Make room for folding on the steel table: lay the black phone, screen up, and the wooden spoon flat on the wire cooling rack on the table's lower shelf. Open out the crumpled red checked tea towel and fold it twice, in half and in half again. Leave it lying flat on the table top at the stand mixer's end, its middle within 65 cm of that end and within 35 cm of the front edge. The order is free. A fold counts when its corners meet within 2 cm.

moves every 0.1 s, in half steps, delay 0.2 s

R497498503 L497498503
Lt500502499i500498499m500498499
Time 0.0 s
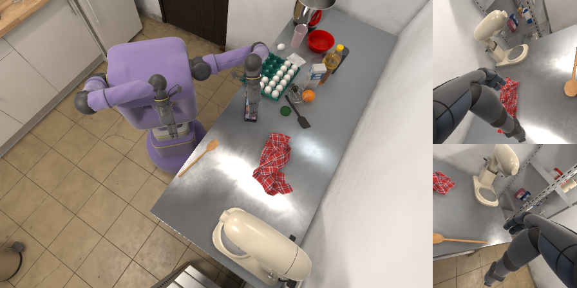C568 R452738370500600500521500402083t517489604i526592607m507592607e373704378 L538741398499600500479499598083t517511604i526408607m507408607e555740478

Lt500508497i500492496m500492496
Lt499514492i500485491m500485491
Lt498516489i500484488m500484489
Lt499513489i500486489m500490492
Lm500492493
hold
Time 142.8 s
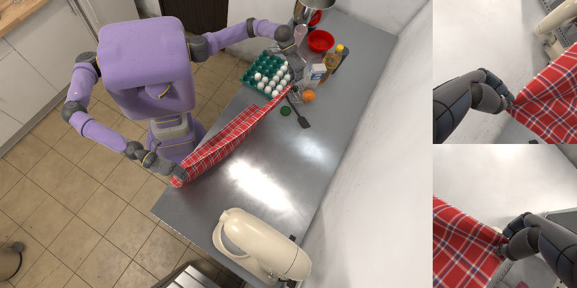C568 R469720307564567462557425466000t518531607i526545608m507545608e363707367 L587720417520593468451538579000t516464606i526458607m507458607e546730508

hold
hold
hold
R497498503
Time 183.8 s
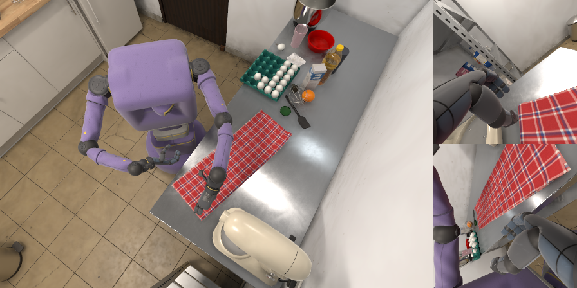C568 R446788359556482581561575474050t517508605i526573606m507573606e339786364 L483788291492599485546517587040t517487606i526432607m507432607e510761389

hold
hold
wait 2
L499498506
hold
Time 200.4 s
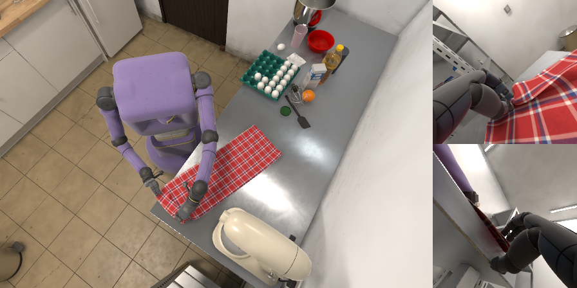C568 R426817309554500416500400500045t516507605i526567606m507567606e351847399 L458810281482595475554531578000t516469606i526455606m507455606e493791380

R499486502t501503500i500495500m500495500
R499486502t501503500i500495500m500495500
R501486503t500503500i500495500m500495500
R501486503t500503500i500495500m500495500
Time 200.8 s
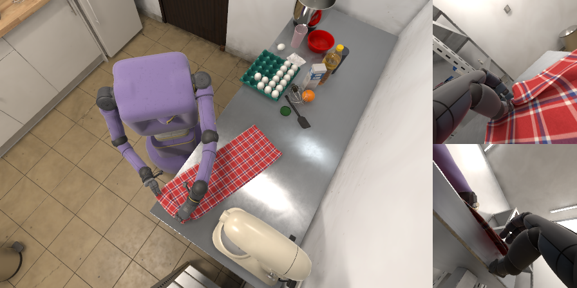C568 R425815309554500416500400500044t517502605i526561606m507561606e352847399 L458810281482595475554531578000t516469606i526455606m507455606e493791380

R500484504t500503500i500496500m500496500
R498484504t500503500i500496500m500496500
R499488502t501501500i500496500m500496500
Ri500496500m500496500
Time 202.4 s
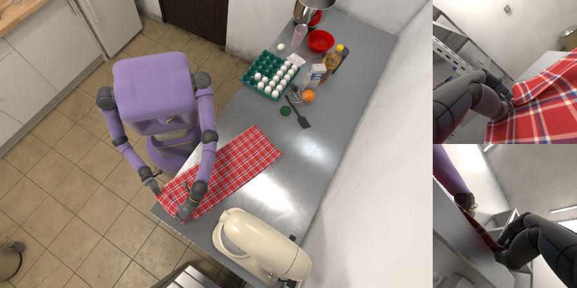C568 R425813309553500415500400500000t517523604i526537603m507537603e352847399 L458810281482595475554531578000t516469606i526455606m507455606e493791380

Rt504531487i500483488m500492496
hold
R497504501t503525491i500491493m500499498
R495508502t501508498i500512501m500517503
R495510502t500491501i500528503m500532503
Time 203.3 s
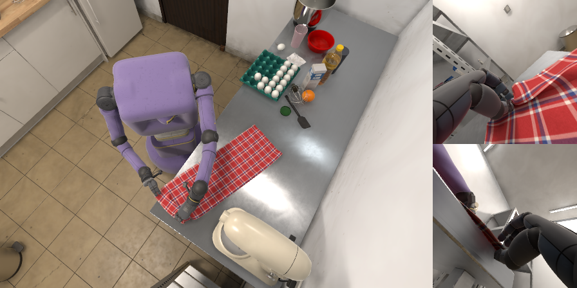C568 R424816309553500415500400500034t517515606i526564607m507564607e350847399 L458810281482595475554531578000t516469606i526455606m507455606e493791380

L495498506
R499496502 L495498506
L493498506
L492496507
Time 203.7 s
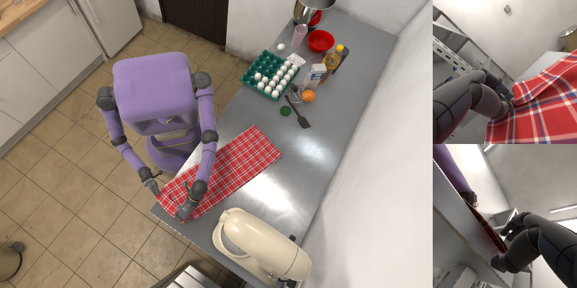C568 R424817309554500416500400500045t517510605i526570606m507570606e350847399 L457810282482595475554531578000t516469606i526455606m507455606e493792380

L492496507
hold
hold
hold
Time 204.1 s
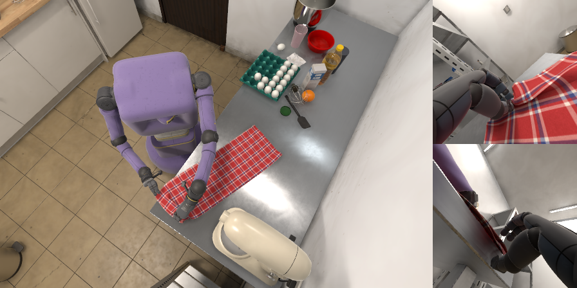C568 R424817309554500416500400500045t517510605i526570606m507570606e350847399 L456810282482595475554530578000t516469606i526455606m507455606e493792380

hold
R501494503t500505500i500497500m500497500
R499488502t500506500i500495500m500495500
R499486502t500506500
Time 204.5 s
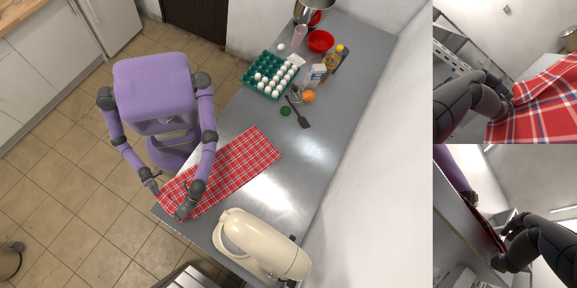C568 R424817309554500416500400500045t517510605i526570606m507570606e350847399 L456810282482595475554531578000t516469606i526455606m507455606e493792380

R499486502t500504500i500495500m500495500
R501486503t500504500i500495500m500495500
R501486503i500495500m500495500
R499486502t500498500i500495500m500495500
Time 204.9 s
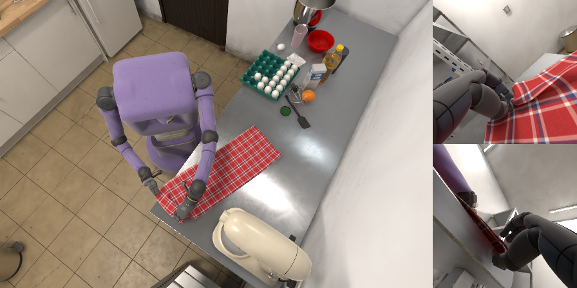C568 R424815309554500416500400500033t517516606i526564606m507564606e351847399 L456810282482595475554531578000t516469606i526455606m507455606e493792380

R499486502i500495500m500495500
R499486502i500495500m500495500
R499488502i500495500m500495500
Ri500495500m500495500
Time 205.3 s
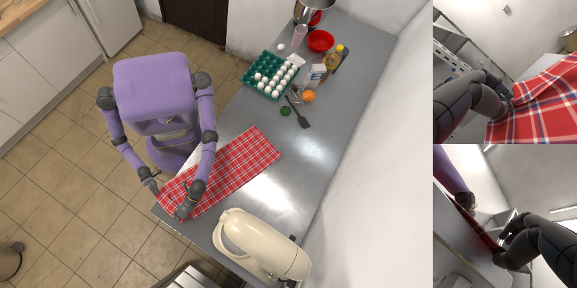C568 R424812309554500416500400500027t517516606i526558606m507558606e351847399 L456810282482595475554531578000t516469606i526455606m507455606e493792380

R501494503i500495500m500495500 L498498504
Ri500495500m500495500
Ri500495500m500495500
Ri500495500m500495500
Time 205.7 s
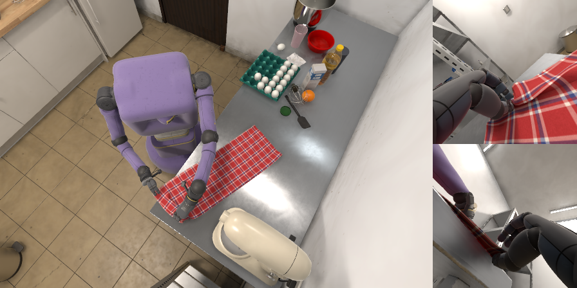C568 R424811309553500416500400500022t517515606i526552606m507552606e351847399 L456810282482595475554531578000t516469606i526455606m507455606e493792380

Ri500495500m500495500
Ri500495500m500495500
Ri500495500m500495500
Ri500495500m500495500
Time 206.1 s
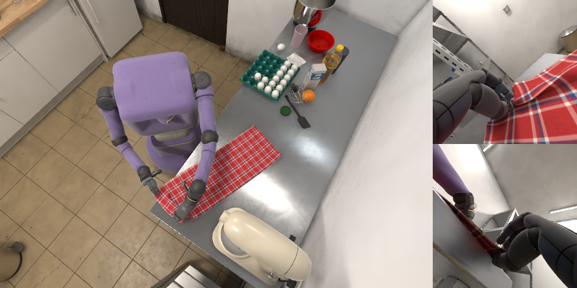C568 R424811309553500416500400500016t517515606i526546606m507546606e351847399 L456810282482595475554531578000t516469606i526455606m507455606e493792380

Rt500508499i500498499m500499499
Rt501520496i500492495m500496497
Rt500509500i500499500m500499500
Rt500505501
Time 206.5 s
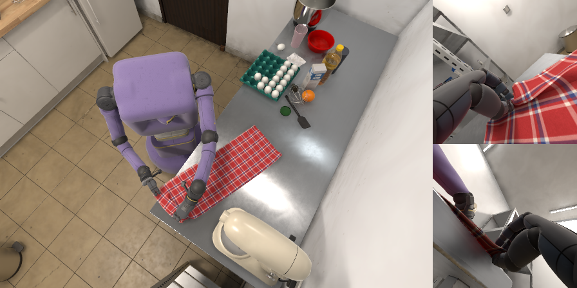C568 R424811309553500416500400500008t517518605i526541606m507541606e351847399 L456810282482595475554531578000t516469606i526455606m507455606e493792380

Rt500508499i500497499m500499500
Rt502523492i500487492m500493496
Rt504534484i500478485m500487493
Rt504535483i500478485
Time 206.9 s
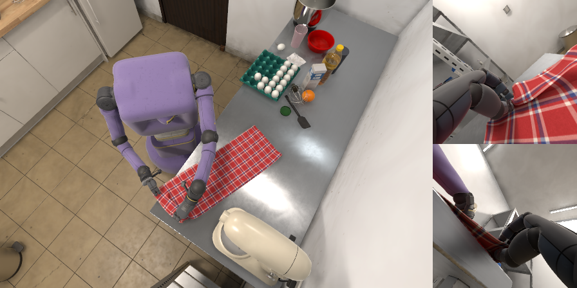C568 R424811309553500416500400500000t517525606i526541606m507541606e351847399 L456810282482595475554531578000t516469606i526455606m507455606e493792380

hold
Rt504535483i500478484m500487493
Rt504536483
hold
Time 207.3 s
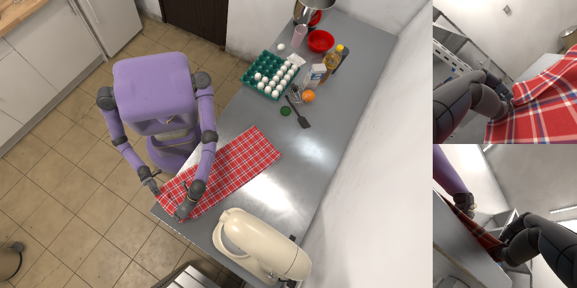C568 R424811309553500416500400500000t517526606i526541607m507541607e351847399 L456810282482595475554531578000t516469606i526455606m507455606e493792380

Rt504536482m500487492
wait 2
R499486502497500503500 L502490505497500501500
R501472503492500507500 L503482503494500504500
R504464502491500511500 L505478502493500506500
R504462500488500512500 L507474503493500506500
R508458497485498515500 L513472501494498504500
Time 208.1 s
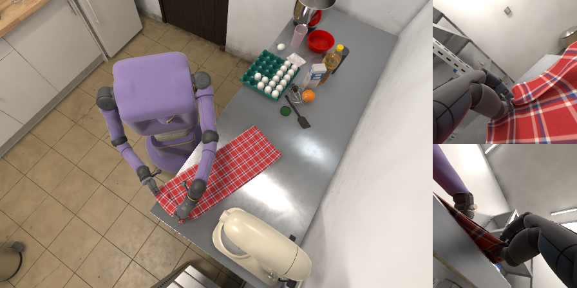C568 R425808309554499416504400504000t517526606i526541607m507541607e351846397 L456808282481594473554534577000t516469606i526455606m507455606e494793380

R511460496484498517500 L513474499494498504500
R511464496486498516500 L512476499494498504500
R510470498488498512500 L511478500495498502500
R506482501
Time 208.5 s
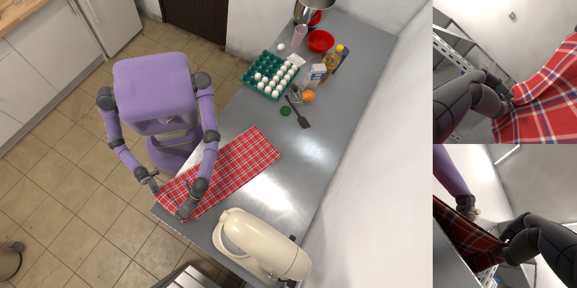C568 R426800308554496416515402514000t517526606i526540607m507541607e348842390 L458803281478592468552539576000t516469606i526455606m507455606e496793381

L503492503
L500496504499500502500
hold
hold
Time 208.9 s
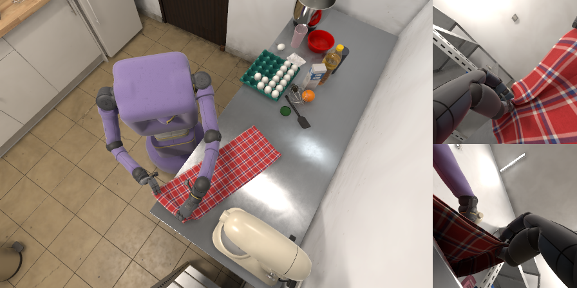C568 R428797307555495417518403518000t517526606i526540607m507541607e347841388 L460801281478592466551540576000t516469606i526455606m507455606e497793381

hold
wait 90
R504484500495500506500 L506482501497498501500
R510470498490498513500 L514466498494496504500
R514458498485496519500 L521454498491494505500
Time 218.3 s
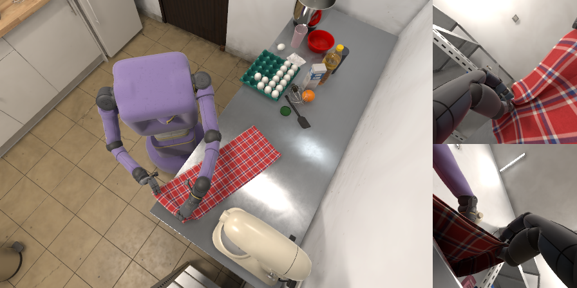C568 R428797307555495417519403518000t517526606i526540607m507540607e347840387 L460801281477591466551541576000t516469606i526455606m507455606e497793381

R517452497481496522500 L522452499489494504500
R518444495480496526500 L521450496489494506500
R518444495480496526500 L520448496489494506500
R518442495480496526500 L519446497489494506500
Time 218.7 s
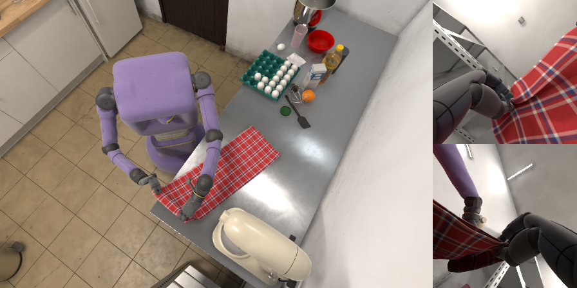C568 R431788306558493419532410530000t517526606i526540607m507540607e343831377 L464791280476588459546548575000t516469606i526455606m507455606e500791381

R518440495480496526500 L519444497489494506500
R515436496479494523500 L516444498489494506500
R513436499480494524500 L513444499489494506500
R511434500481494522500 L511442500486494507500
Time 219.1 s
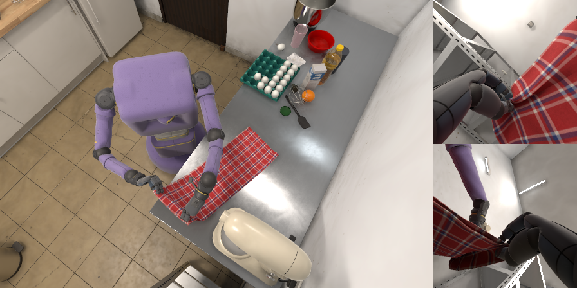C568 R435775304562493422547424544000t517526606i526540607m507540607e338815365 L468780278474583451540556573000t516469606i526455606m507455606e501788381

R512432499481492522500 L511440500486492507500
R512432499483492523500 L511442500487492505500
R510432498483494523500 L509442500487494505500
R510432498481494522500 L509442500487494505500
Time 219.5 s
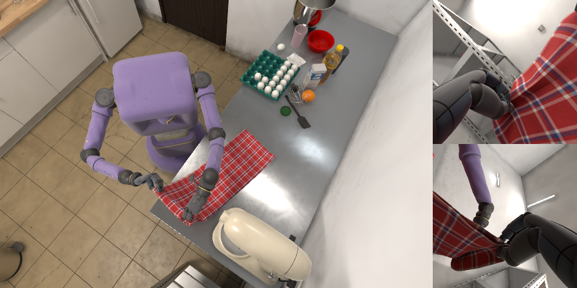C568 R438761303567493426556439557000t517526606i526540607m507540607e333792356 L471768277473577442534564569000t516469606i526455606m507455606e502785381

R510434498482494520500 L511444500488492508500
R509440500485496519500 L511448500489494506500
R508452501488496517500 L508454501489494504500
R503470503491498509500 L504472502
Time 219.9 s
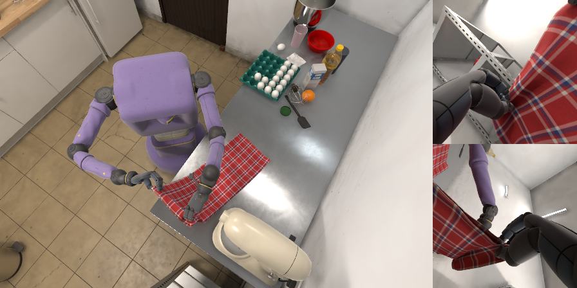C568 R441748303571494430561456566000t517526605i526540607m507540607e333769354 L473756276472570434527571564000t516469606i526455606m507455606e502781380

hold
hold
hold
R500496504
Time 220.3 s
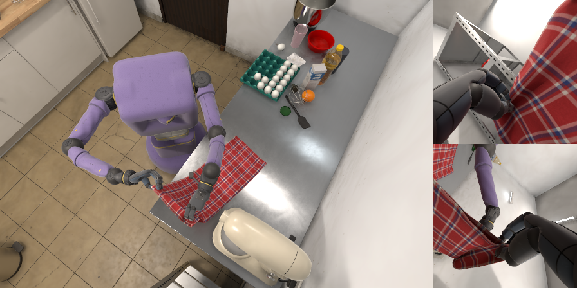C568 R441743302572495431563463568000t517526605i526540607m507540607e334763355 L474752275473567431525574563000t516469606i526455606m507455606e502780380

hold
hold
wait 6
R499490506 L499490506
R499474508e507488503 L499474508498500499500e491474505
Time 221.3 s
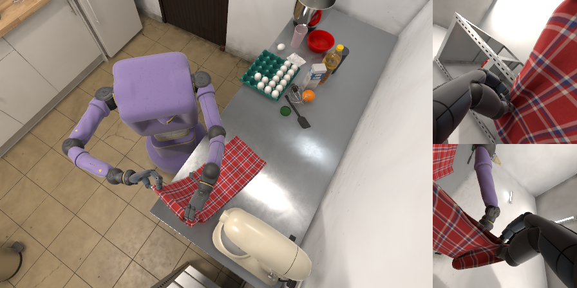C568 R442743302572495431563463568000t517526605i526540607m507540607e334763355 L474752275473567431525574563000t516469606i526455606m507455606e502780380

R499456508e512476508 L499456508e483450510
R498444510498498499500e516466509 L498442510e475434511
R498446505e516466509 L499444506e474430508
R500452500e516470507 L500454500e476434509
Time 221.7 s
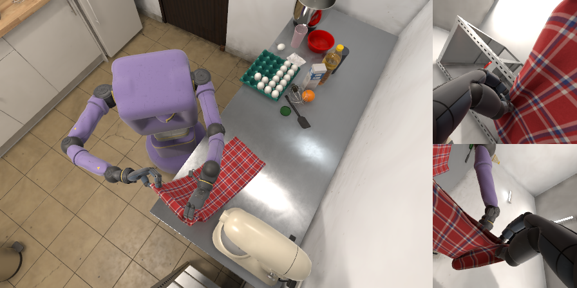C568 R441735304573495431563464569000t517526605i526540607m507540607e335758356 L474743277473567431525574562000t516469606i526455606m507455606e500772382

R500462500e515474507 L500466500e481442509
R500466500e515478507 L502468501e481444509
R500474500e515486507 L501476503e481450509
R500490500502500501500e514498504 L499492502e484468506
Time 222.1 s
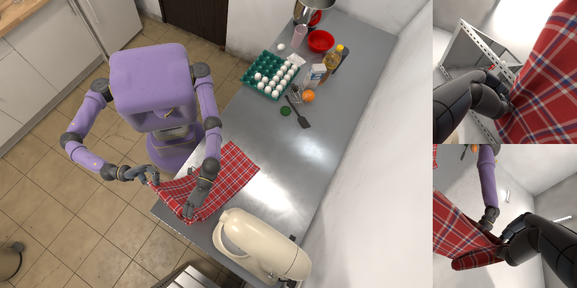C568 R441726303573495432562463569000t517526605i526540607m507540607e337752358 L474735276473567431525574562000t516469606i526455606m507455606e496759384

Le491486500
hold
hold
L501492507
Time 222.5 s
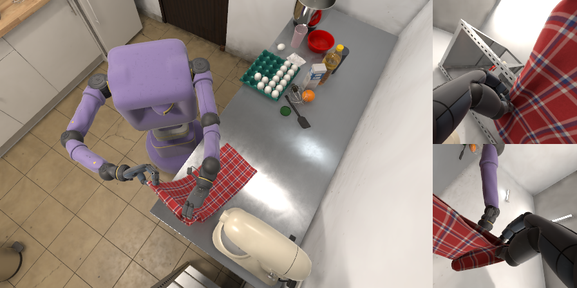C568 R441726302573496432563463569000t517526605i526540607m507540607e338752359 L474735275473567431525574562000t516469606i526455606m507455606e494756385

hold
hold
hold
hold
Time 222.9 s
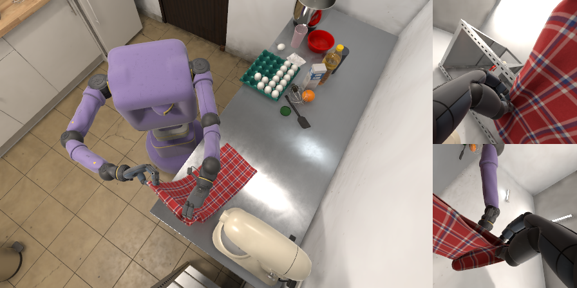C568 R441726303573496432563463569000t517526605i526540607m507540607e338751359 L474734275473567431525574562000t516469606i526455606m507455606e494756385

hold
hold
hold
hold
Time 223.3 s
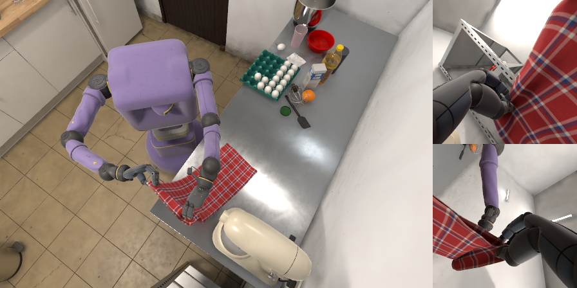C568 R441726302573496432563463569000t517526605i526540607m507540607e338751359 L474734275473567431525574562000t516469606i526455606m507455606e494756385

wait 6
R500494504 L499496506
R500484504497500501500 L499486506495500502500
R500472504494498504500 L499476506489498506500
R500462504493498506500 L499466508483498508500
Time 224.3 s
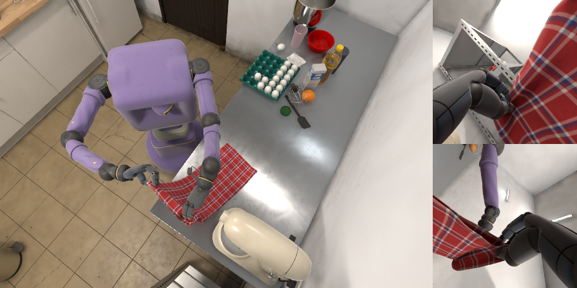C568 R442725303573496432563463569000t517526605i526540607m507540607e339750359 L474734275473567431525575562000t516469606i526455606m507455606e494756385

R499460506493498506500 L499460508479498508500
R499462506493496506500 L499462508482498507500
R500466504493496506500 L499470508485498504500
R500478504 L499480506490498502500
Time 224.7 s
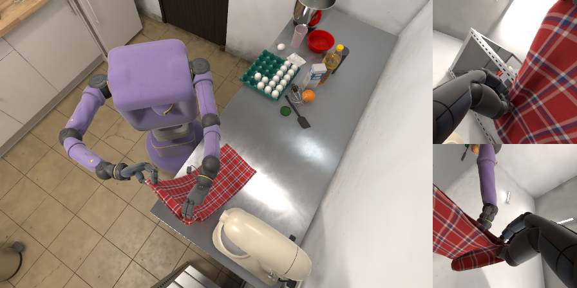C568 R442718303574495433563469572000t517526605i526540607m507540607e340744359 L474727276470556423520583552000t516469606i526455606m507455606e494758385

hold
hold
hold
L499498506
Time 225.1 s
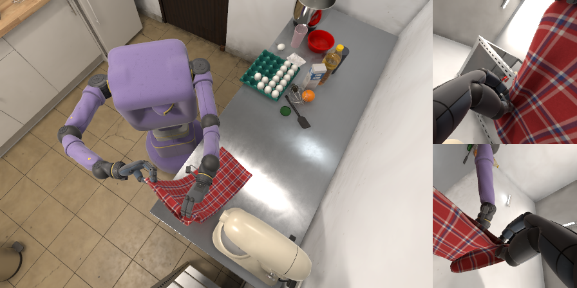C568 R442715303575495434562472573000t517526605i526540607m507540607e341741359 L474723276470551419518586548000t516469606i526455606m507455606e494759385

hold
hold
hold
hold
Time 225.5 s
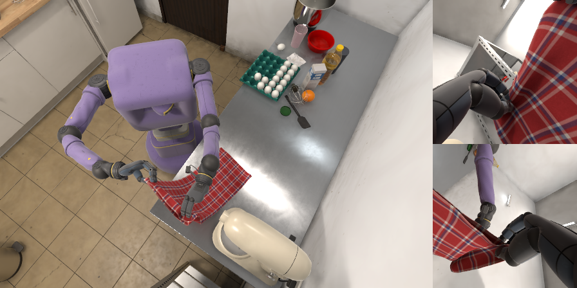C568 R442715303575495434562472573000t517526605i526540607m507540607e341741359 L474724276470551419518586548000t516469606i526455606m507455606e494759385

hold
hold
hold
L500496504e516488503
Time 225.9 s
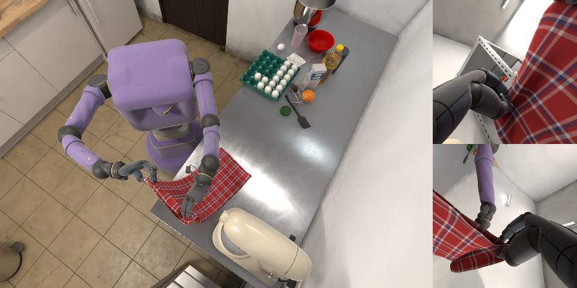C568 R442715303575495434562472573000t517526605i526540607m507540607e341741359 L474724276470551419518586548000t516469606i526455606m507455606e494759385

Le528484506
R499496506 L505496504e526480505
Le523482508
L502496505e523480508
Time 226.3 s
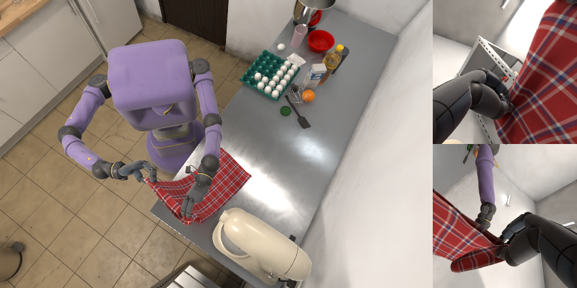C568 R442715303575495434562472573000t517526605i526540607m507540607e341741359 L473723276470551419518586548000t516469606i526455606m507455606e499757386

Le518482508
L502498505499498502500e519480506
L501496507e518480508
L501496507e515478507
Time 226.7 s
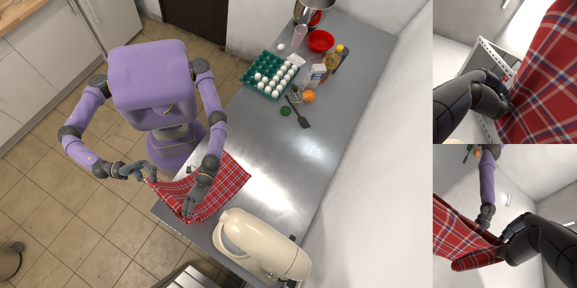C568 R442715303575495434562472573000t517526605i526540607m507540607e341741359 L473723276470551420518586548000t516469606i526455606m507455606e504753387

L501496507e511478505
Le508478506
L501496507498500499500e508476506
Le506476505
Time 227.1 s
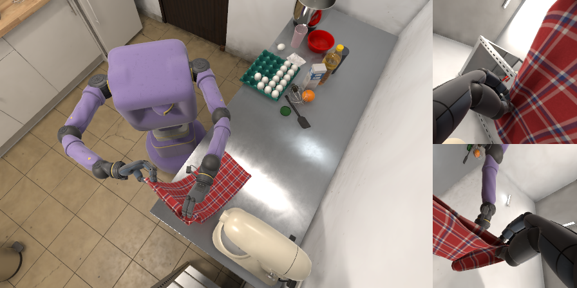C568 R442715303575495434562472573000t517526605i526540607m507540607e341741359 L474723276470551420517586548000t516469606i526455606m507455606e508748389

Le503478503
L499496506e499478502
L499494506e498482505
Le496486500
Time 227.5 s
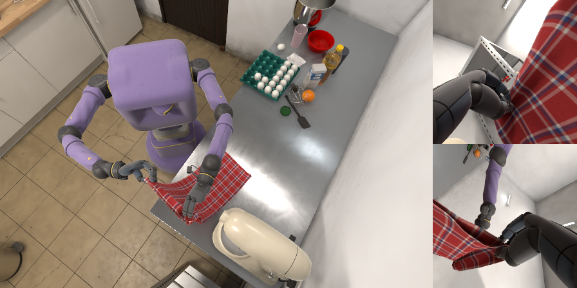C568 R442715303575495434562472573000t517526605i526540607m507540607e341741359 L474724276470551420518586548000t516469606i526455606m507455606e510742391

L499496508
Le497490501
R498496504
L497496507e494492499
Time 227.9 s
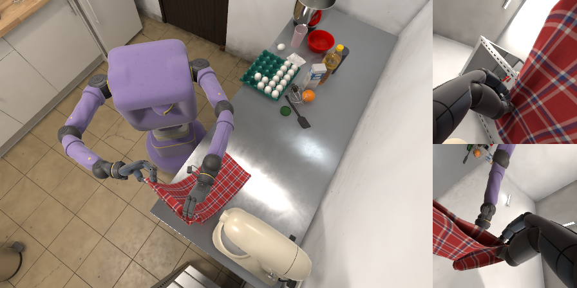C568 R442715303575495434562472573000t517526605i526540607m507540607e341741359 L474723276470551420518586548000t516469606i526455606m507455606e510739392

L498498505e493494501
Le493500497
hold
hold
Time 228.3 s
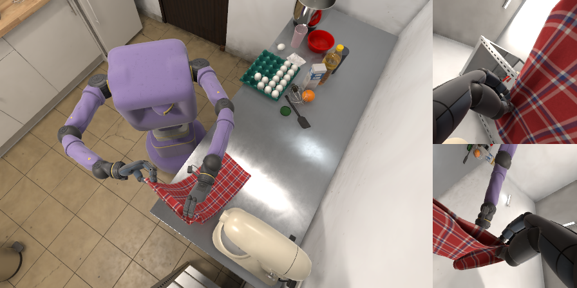C568 R442715303575495434562472573000t517526605i526540607m507540607e341742359 L474723276470551420518586548000t516469606i526455606m507455606e510736392

hold
hold
hold
hold
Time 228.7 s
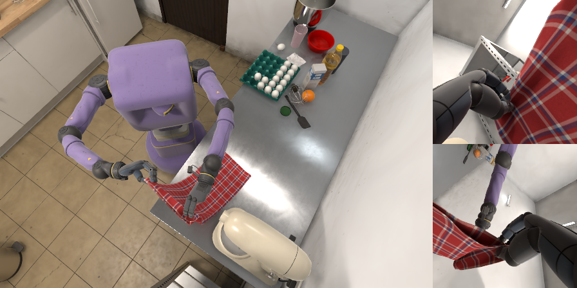C568 R442715303575495434562472573000t517526605i526540607m507540607e341742359 L474724276470551420518586548000t516469606i526455606m507455606e510736392

hold
hold
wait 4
R507512514496498505500 L502512514501500498500
R516526523492498507500 L510528522503502497500
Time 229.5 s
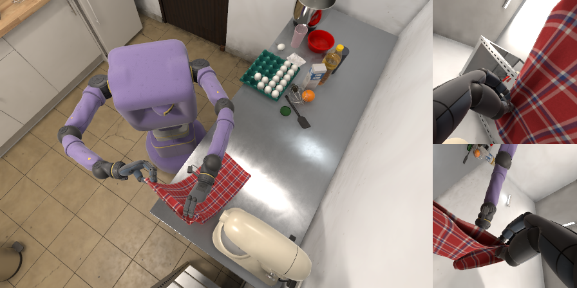C568 R442715303575495434562472573000t517526605i526540607m507540607e341742359 L474724276470551420518586548000t516469606i526455606m507455606e510736392

R522534525491496509500 L516534527506504496500
R522534525491496511500 L516536527506504496500
R523534526491496511500 L515536526506504496500
R523534528491496511500 L512536527506506496500
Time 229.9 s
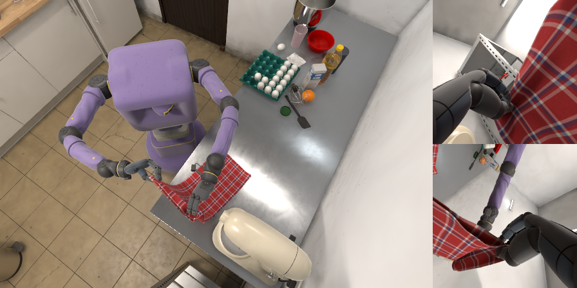C568 R446722307577496436562481576000t517526605i526540607m507540607e341743359 L478731280469555422520584551000t516469606i526455606m507455606e518737396

R523536526491496511500 L514536528508506497500
R522534525490496508500 L516536527508506497500
R522534525490494508500 L518534528506506496500
R523534528491494511500 L521534527506506496500
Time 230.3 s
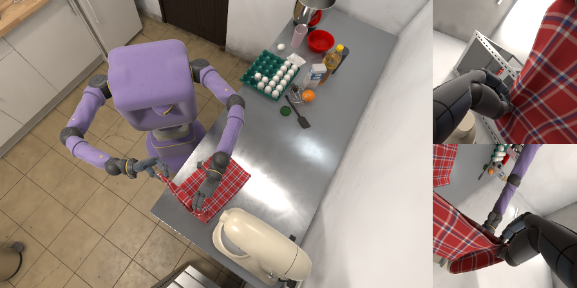C568 R452729312579497439561491579000t517527605i526540607m507540607e342744359 L482739285468560426524580555000t516469606i526455606m507455606e525740400

R523532528491496511500 L521530527505504498500
R523530528489496510500 L520532529505506498500
R523532528489496510500 L521532527503506497500
R523534526491496511500 L522532525505506498500
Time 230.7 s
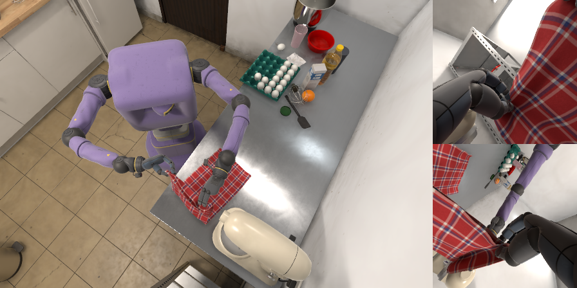C568 R457737318581499442558501581000t517527605i526540607m507540607e344744358 L487747290466563430528578557000t516469606i526455606m507455606e531745404

R523532526491494509500 L521530527505506498500
R521532527489494510500 L523530528505506498500
R521532527489496510500 L523532528506506496500
R521530527491496509500 L521532527506506496500
